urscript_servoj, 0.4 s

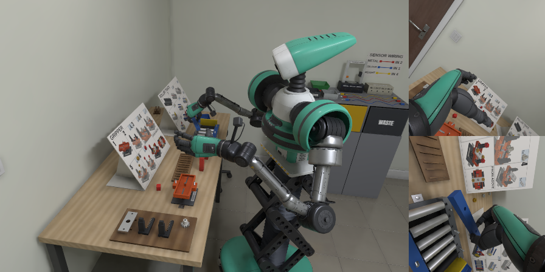R joints -20 33 36 134 19 -94 -21, 300 -509 993, -22 -56 -80, 97 -4 -24, 7, tips 16 32 124, 15 64 125, 7 45 63, -10 43 56, -22 42 51. L joints 16 31 -3 129 69 -50 68, 461 78 1226, 9 -99 -10, -100 -9 -2, 96, tips 15 12 123, 21 -106 124, 4 -106 125, -13 -107 122, -28 -104 102. Torso joints 333. Base. Camera 683 946 1686, -26 -85 -47, -96 28 3
servoj([-0.3568, 0.5719, 0.6289, 2.3394, 0.3350, -1.6438, -0.3630]) # right
rq_move(236) # right
set_thumb([0.016, 0.032, 0.124]) # right
set_index([0.015, 0.064, 0.125]) # right
set_middle([0.007, 0.045, 0.063]) # right
set_ring([-0.010, 0.043, 0.056]) # right
set_little([-0.022, 0.042, 0.051]) # right
servoj([0.2791, 0.5386, -0.0489, 2.2586, 1.1964, -0.8780, 1.1922]) # left
rq_move(0) # left
set_thumb([0.015, 0.012, 0.123]) # left
set_index([0.021, -0.106, 0.124]) # left
set_middle([0.004, -0.106, 0.125]) # left
set_ring([-0.013, -0.107, 0.122]) # left
set_little([-0.028, -0.104, 0.102]) # left
set_torso([0.333])
set_base([0.000, 0.000, 0.0000])

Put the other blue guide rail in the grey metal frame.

servoj([-0.4063, 0.4640, 0.5496, 2.3035, 0.0046, -1.5318, -0.1217]) # right
rq_move(255) # right
set_thumb([0.017, 0.048, 0.119]) # right
set_index([0.017, 0.050, 0.120]) # right
set_middle([0.007, 0.045, 0.064]) # right
set_ring([-0.011, 0.042, 0.056]) # right
set_little([-0.021, 0.041, 0.051]) # right
